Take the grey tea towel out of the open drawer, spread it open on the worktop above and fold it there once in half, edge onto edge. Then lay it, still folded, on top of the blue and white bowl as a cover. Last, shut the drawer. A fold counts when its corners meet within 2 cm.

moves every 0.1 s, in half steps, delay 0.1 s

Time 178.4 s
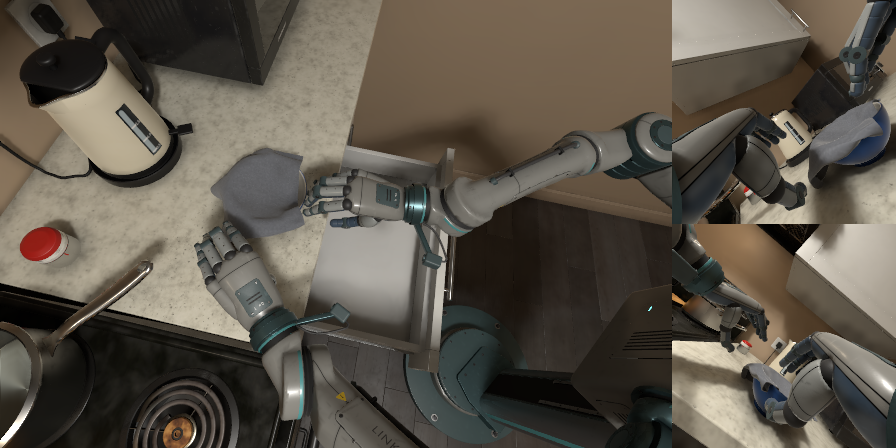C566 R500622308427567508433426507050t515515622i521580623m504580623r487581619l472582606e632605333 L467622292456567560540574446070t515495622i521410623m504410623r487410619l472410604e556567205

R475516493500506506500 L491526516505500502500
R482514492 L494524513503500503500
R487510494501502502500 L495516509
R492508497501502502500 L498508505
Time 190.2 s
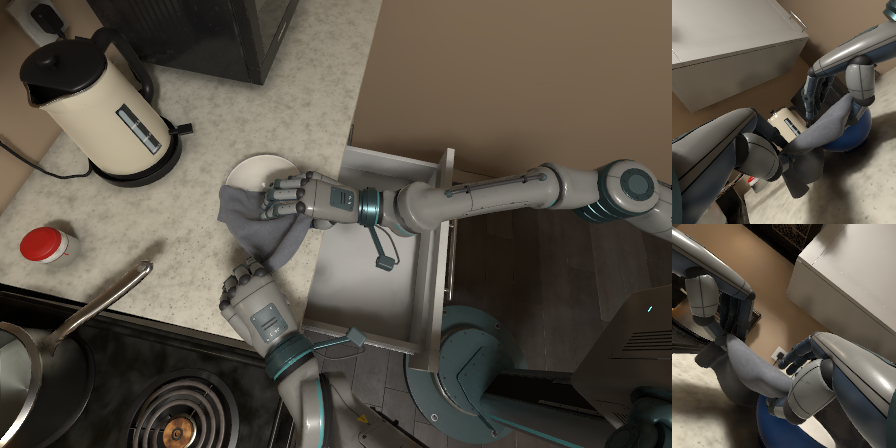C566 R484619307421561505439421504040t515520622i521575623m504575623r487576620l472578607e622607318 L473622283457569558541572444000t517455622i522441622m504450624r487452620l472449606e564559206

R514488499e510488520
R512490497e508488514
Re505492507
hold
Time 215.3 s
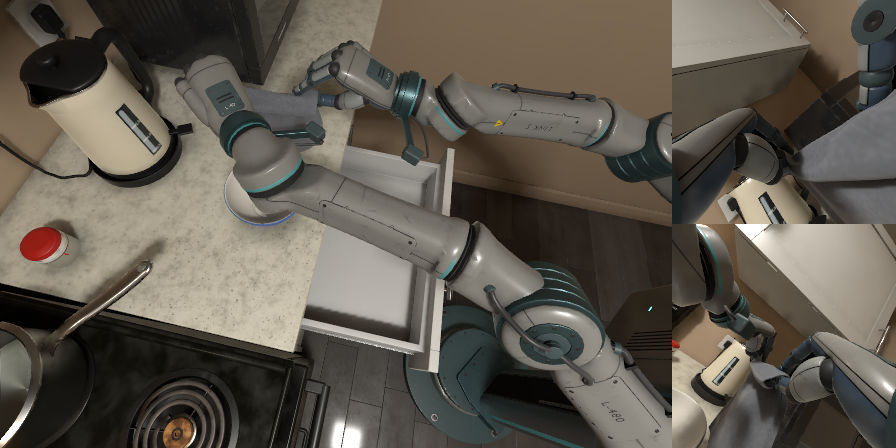C566 R494592347422559521443419516000t518548621i521563623m504550624r487550620l472552607e631595329 L456592347455564562538577448000t516459622i522447620m505451623r488453620l472450606e561585264

hold
hold
hold
hold
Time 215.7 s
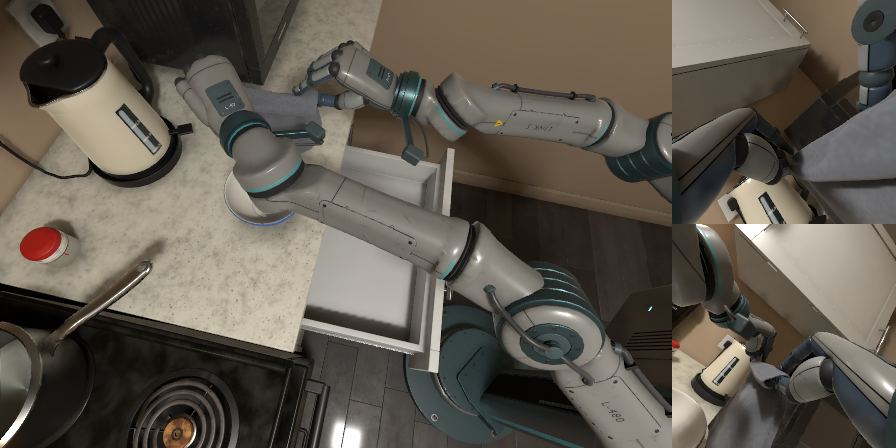C566 R494592347422559521443419516000t518548621i521563623m504550624r487550620l472552607e631595329 L456592347455564562538577448000t516459622i522447620m505451623r488453620l472450606e561585264

hold
hold
hold
hold
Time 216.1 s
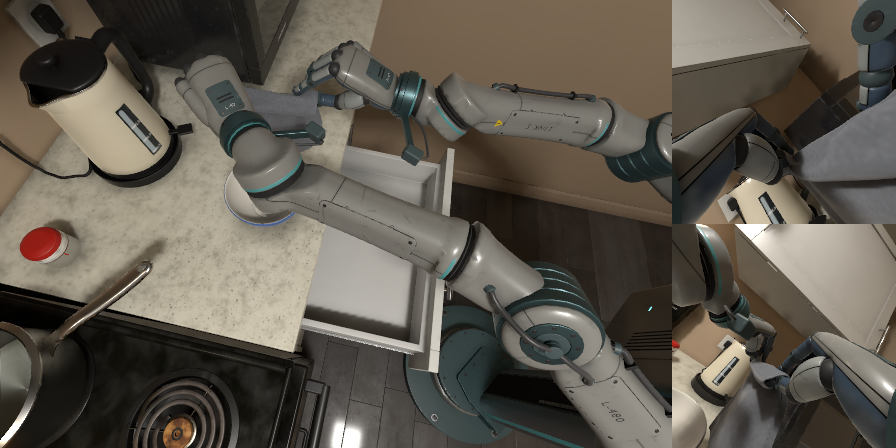C566 R494592347422559521443419516000t518548621i521563623m504550624r487550620l472552607e631595329 L456592347455564562538577448000t516459622i522447620m505451623r488453620l472450606e561585264

R500504494 L498504494
R500508489 L498508490
R500516483 L498514484
R499520477 L499520477
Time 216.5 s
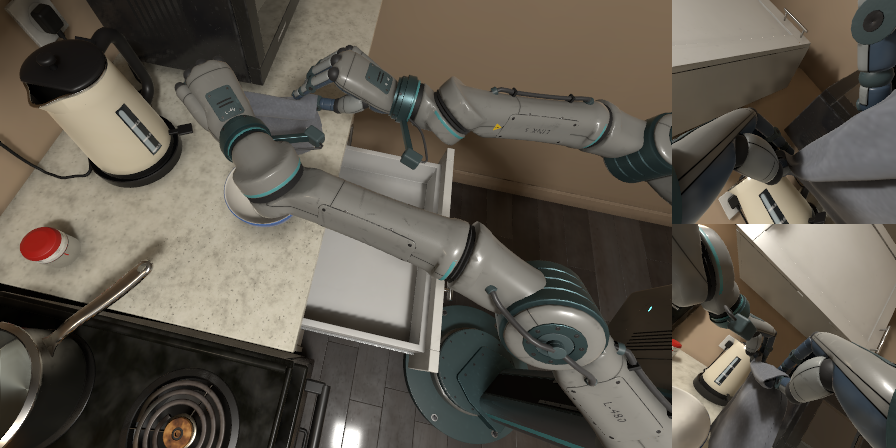C566 R494594345422559521443419516000t518548621i521563623m504550624r487550620l472552607e631596330 L456594345455564562538577448000t516459622i522447620m505451623r488453620l472450606e562583264

R497524467 L497522467
R498524458 L496522458
R498520451 L496520452
R498520447e493516499 L496518448
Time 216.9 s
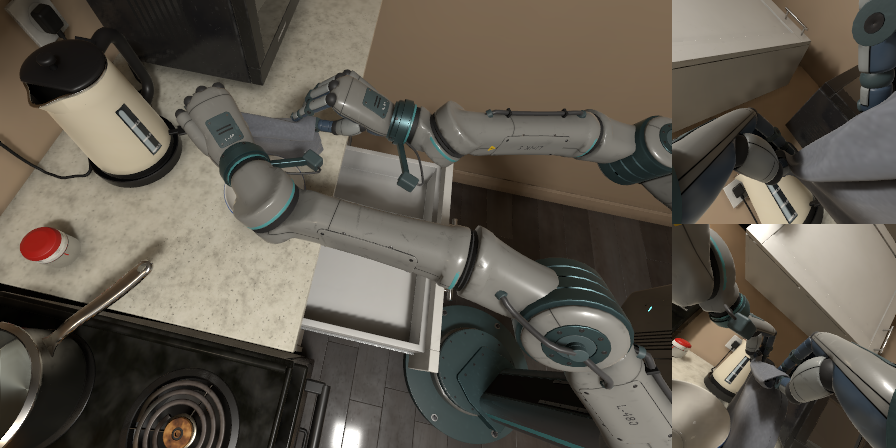C566 R493599337422559522443419516000t518548621i521563623m504550624r487550620l472552607e630599330 L456599337455564562538577448000t516459622i522447620m505451623r488453620l472450606e564579263

R498520447 L496518448
R498522451 L494522448
R499526453 L493526451
R497530456 L495528455
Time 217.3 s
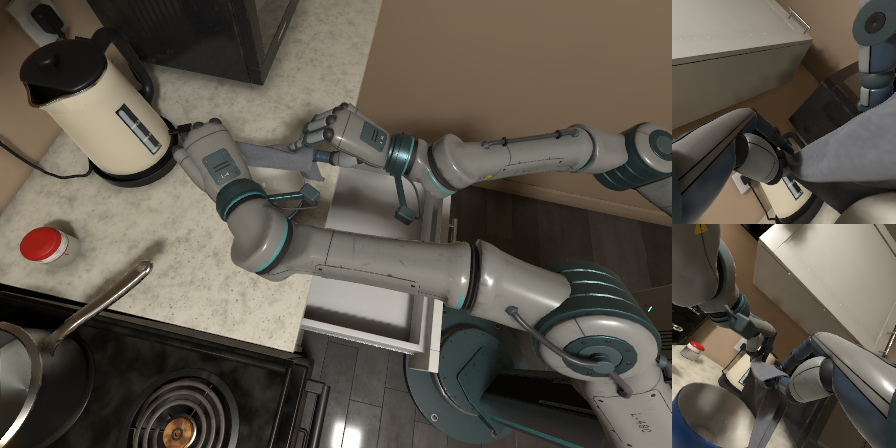C566 R492604326422559521443419516000t518548621i521563623m504550624r487550620l472552607e629602329 L455604326455564562538577448000t516459622i522447620m505451623r488453620l472450606e565576261

R499530460 L496530458
R499532464 L496532463
R500534472 L496532469501498502500
R501534476 L497532475
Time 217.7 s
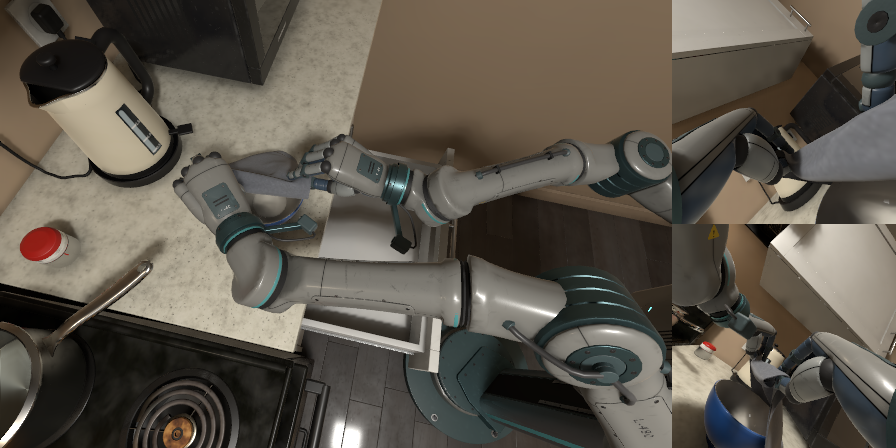C566 R492611318422559521443419516000t518548621i521563623m504550624r487550620l472552607e627605327 L455611319454564562538577448000t516459622i522447620m505451623r488453620l472450606e564576260

R500532478 L498532479500500500500
R499530481500500500500 L496530480
R500528483e497520497 L497526482
R501526487 L499524486
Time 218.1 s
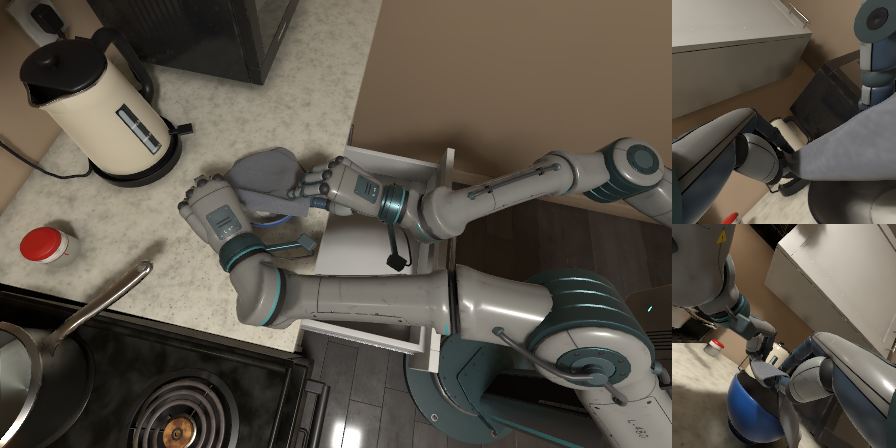C566 R492617314422559522444419516000t518548621i521563623m504550624r487550620l472552607e626609326 L454617315455564562538577448000t516459622i522447620m505451623r488453620l472450606e563577260

R502522488 L498520490
R501516491 L499514492
R501512493 L499510492
L498506494
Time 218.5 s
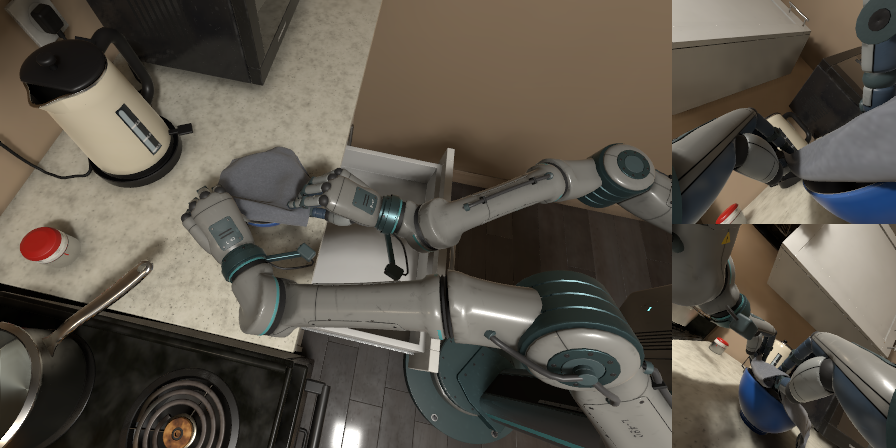C566 R491621312422559522444419516000t518548621i521563623m504550624r487550620l472552607e626611325 L454621313455564562538577448000t516459622i522447620m505451623r488453620l472450606e562578260

R502504499 L499504498
hold
hold
hold
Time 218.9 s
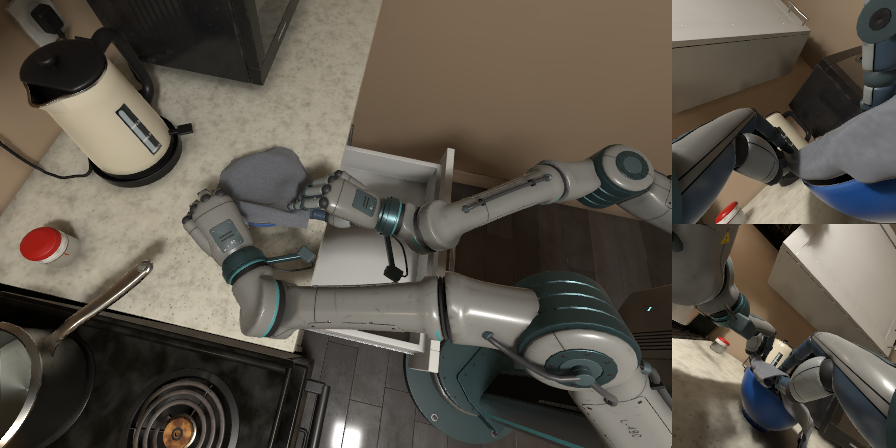C566 R492621312422559522444419516000t518548621i521563623m504550624r487550620l472552607e626611325 L454621313455564562538577448000t516459622i522447620m505451623r488453620l472450606e561578259

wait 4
L499498498
R501500497 L499500496
R501500493 L500500494
R503502490 L501502491
R504502490 L501502491
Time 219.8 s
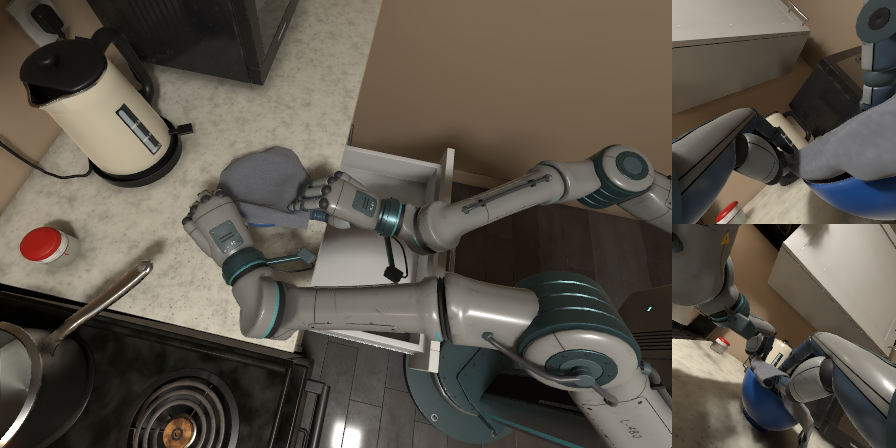C566 R492622312422559522444419516000t518548621i521563623m504550624r487550620l472552607e625611325 L454622312455564562538577448000t516459622i522447620m505451623r488453620l472450606e561578259

R503504492 L501502491
R502502495 L499500492
L500500494
hold
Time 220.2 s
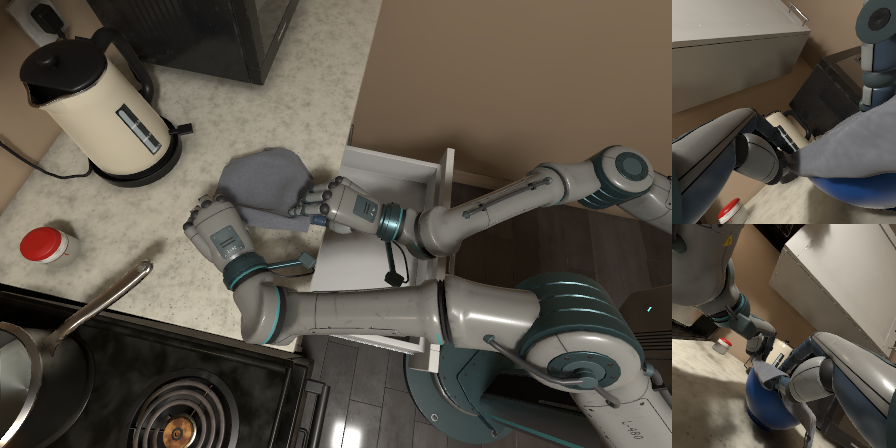C566 R492622310422559522444419516000t518548621i521563623m504550624r487550620l472552607e625611325 L455622310455564562538577448000t516459622i522447620m505451623r488453620l472450606e561578259

R502500499
hold
hold
Rt499512494i500492498m501494497r500502500l500502500 Lt501483492i499508497m500505497r500497500l500498501
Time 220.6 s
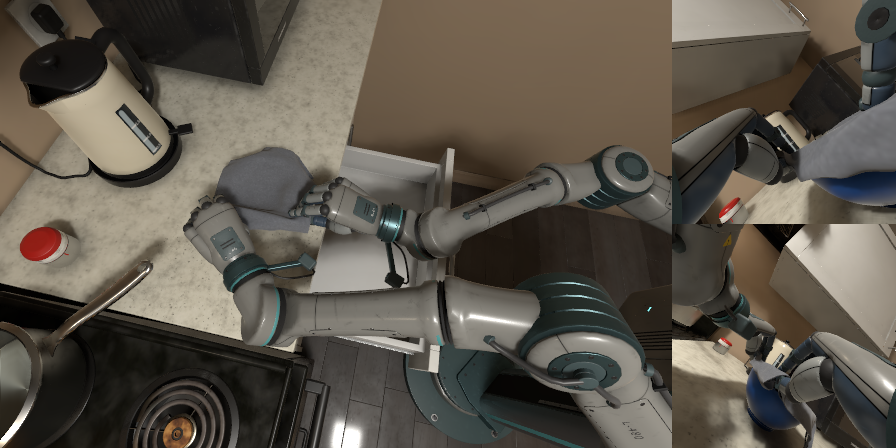C566 R492622310422559522444419516000t518548621i521563623m504550624r487550620l472552607e625611325 L455622310455564562538577448000t516459622i522447620m505451623r488453620l472450606e562578259

Rt498498498i500498499m500505499r500505500l498509502 L498498501t500496497i499498501m499494500r499489501l498491502
Rt497482500i500505500m500516499r500515501l499518501 Lt499512499i500487502m499484500r499481500l499481502
Rt496476501i500508500m500519499r500520500l500516501 Lt499517500i499485502m500482500r500483500l500482501
Rt497479502r500515499l501509500 Lt499517501i499486501m500486499r501490499
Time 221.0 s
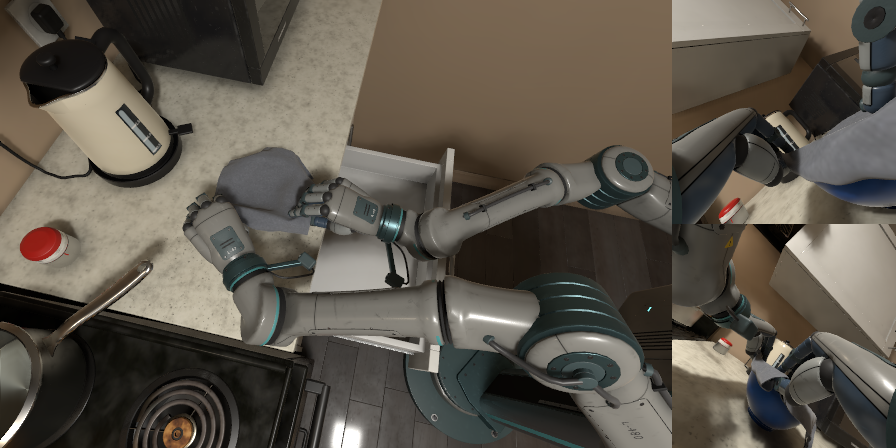C566 R492622309422559521444419516010t517539621i521565622m504561623r487560620l471565608e625611325 L454622310455564562538577448010t516464621i522439623m504440624r487438620l471436608e561578259

Rt499490501m500507500l501506500 Lt500508500m500492499r501493499l502494500
Ll501496500
Li500499500m500499500
hold
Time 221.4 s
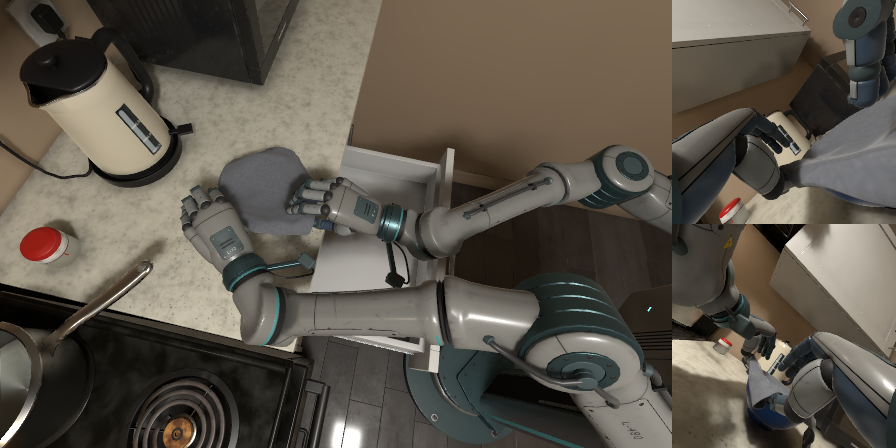C566 R492622310422559521443419516032t515524622i521571623m504571623r487571619l472573608e625611325 L454622310455564562538577448032t515476622i521429623m504429623r488429619l473428608e561578259

hold
R498498501
L498498501
R498498501 L497498503
